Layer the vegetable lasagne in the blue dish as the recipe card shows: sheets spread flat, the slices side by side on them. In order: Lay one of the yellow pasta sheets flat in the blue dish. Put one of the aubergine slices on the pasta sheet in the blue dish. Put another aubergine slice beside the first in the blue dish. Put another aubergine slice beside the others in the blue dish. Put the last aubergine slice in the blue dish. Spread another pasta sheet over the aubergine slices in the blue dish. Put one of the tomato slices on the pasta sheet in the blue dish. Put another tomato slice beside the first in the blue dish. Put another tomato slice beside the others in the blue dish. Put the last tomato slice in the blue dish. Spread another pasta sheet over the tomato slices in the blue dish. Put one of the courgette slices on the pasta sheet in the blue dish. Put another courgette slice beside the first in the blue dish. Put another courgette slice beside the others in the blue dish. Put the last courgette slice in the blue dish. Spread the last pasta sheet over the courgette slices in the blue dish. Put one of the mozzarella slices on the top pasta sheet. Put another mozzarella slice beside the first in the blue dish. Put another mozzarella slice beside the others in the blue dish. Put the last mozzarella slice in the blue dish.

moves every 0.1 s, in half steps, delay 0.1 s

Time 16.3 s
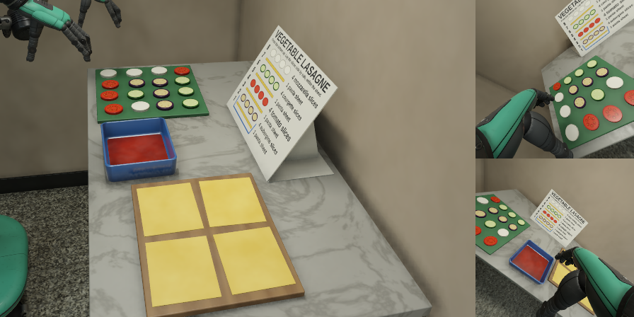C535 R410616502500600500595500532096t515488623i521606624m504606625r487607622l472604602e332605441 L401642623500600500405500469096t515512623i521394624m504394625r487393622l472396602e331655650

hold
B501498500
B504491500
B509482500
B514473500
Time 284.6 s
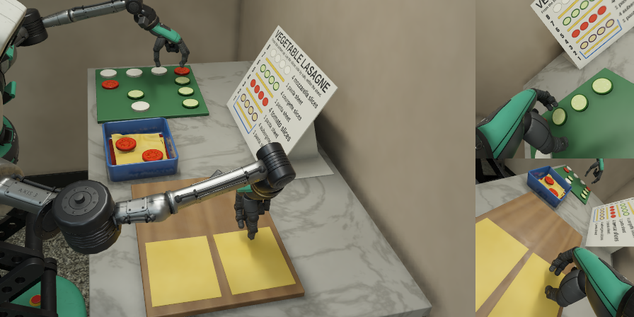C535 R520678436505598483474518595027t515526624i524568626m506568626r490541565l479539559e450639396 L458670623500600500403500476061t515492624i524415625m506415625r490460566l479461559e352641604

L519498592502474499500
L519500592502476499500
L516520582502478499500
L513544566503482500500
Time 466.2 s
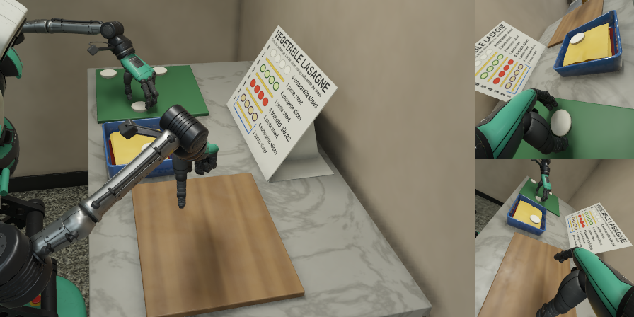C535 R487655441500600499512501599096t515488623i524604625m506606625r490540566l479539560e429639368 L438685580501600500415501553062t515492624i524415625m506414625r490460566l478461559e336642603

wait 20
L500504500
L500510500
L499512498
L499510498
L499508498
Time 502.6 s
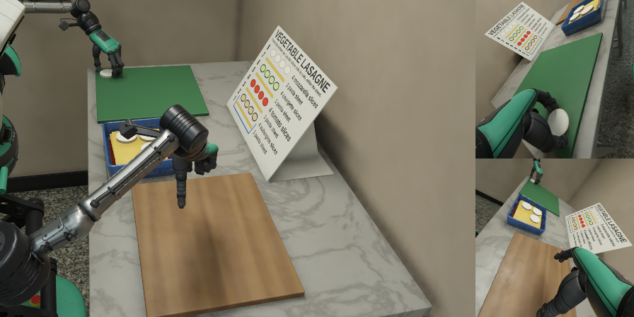C535 R487655441500600499512501599096t515488623i524604625m506606625r490540566l479539560e428638368 L401688635500600500411500545051t515489625i524422625m507421625r490460566l478461559e318628596

Lt500499500i499501500m500501500
L500498500t500495499m500501499r500500498l501500499
L500490500r500500497l501500497
L500478500t500494500i500502500m500502500r500500497
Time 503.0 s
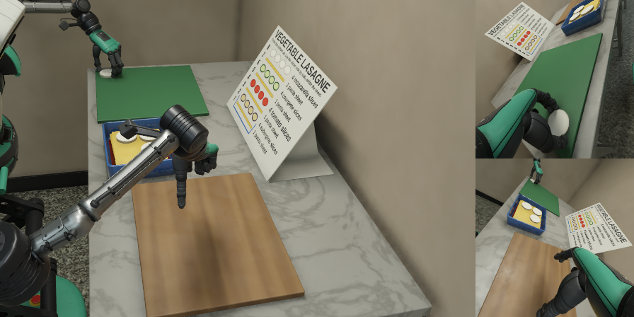C535 R487655441500600499512501599096t515488623i524604625m506606625r490540566l479539560e428638368 L401687635500600500411500545049t515488624i523423626m507423625r490460564l479461558e318628596

L500460500i500504500m500503500r500499497l500500498
L498446501m500504500l500499498
L502428496
L505418485
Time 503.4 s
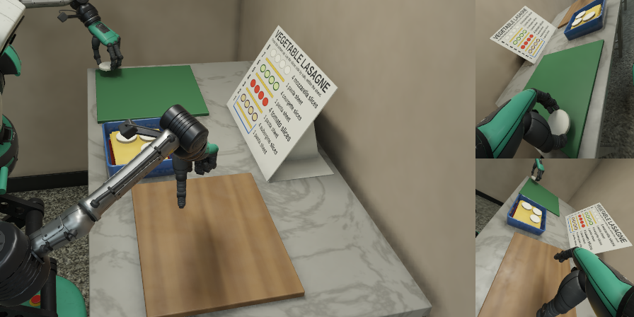C535 R487655441500600499512501599096t515488623i524604625m506606625r490540566l479539560e428638368 L401679635501600500411500545048t515487625i524425626m507424626r490459561l479460556e318627596

L513432457
L520456432500502500500
L526480414
L525492410
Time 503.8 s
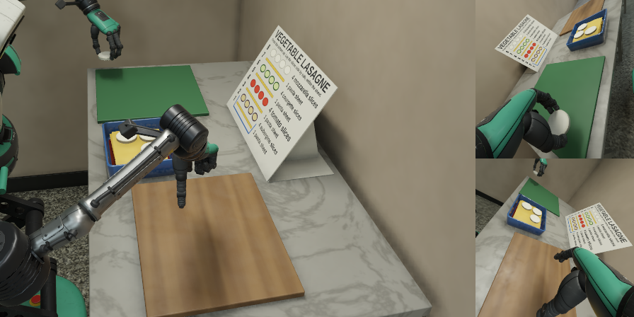C535 R487655441500600499512501599096t515488623i524604625m506606625r490540566l479539560e428638368 L405667625501600501411500546047t515487625i524425626m507424626r490459561l479460555e315625594

L525498410497502500500
L527496410
L530496410499502498500
L529498411500502500500
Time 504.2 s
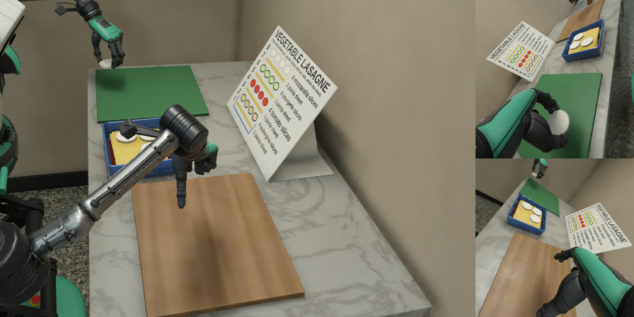C535 R487655441500600499512501599096t515488623i524604625m506606625r490540566l479539560e428638368 L410667607500600500412500547046t515487625i524425626m507425626r490459561l479460555e312622592

L527500413
L527502415500502500500t500494499i500503499m499503499r500500499
L528502414499502498500
L530500413499502498500
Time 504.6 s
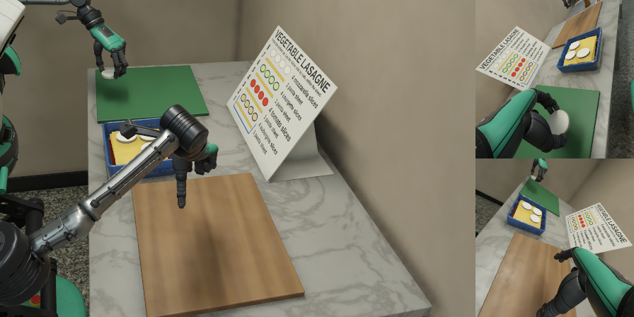C535 R487655441500600499512501599096t515488623i524604625m506606625r490540566l479539560e428638368 L416667589500600501412500548045t515486624i524426625m506425625r490459561l479460555e313622592

L531500411
L531500411500502500500
L530500413
L527498413499502498500
